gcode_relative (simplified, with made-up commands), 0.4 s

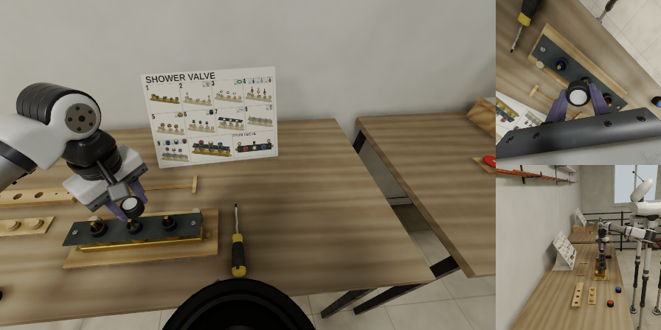R 510 205 175, 0 0 -100, -78 62 0, 39. Base. Head -6 47. Camera 249 -8 554, 68 -7 -73, -10 -100 0

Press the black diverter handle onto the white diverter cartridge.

G91 G1 X-1.1 Y20.1 Z-20.2 A0.0 B0.0 C0.0 S28.7
